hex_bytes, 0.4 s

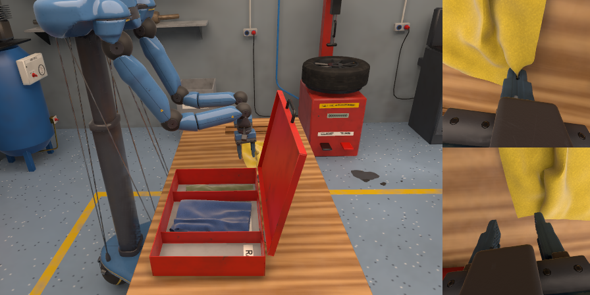R 88 767 1417, 6 100 0, 99 -6 11, 53. L 95 783 1636, 10 100 0, -99 10 8, 3. Base. Camera 834, -2 45 89, 100 4 0

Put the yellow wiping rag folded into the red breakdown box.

81E84098383C81D72476A800800800800800800FA7800800800
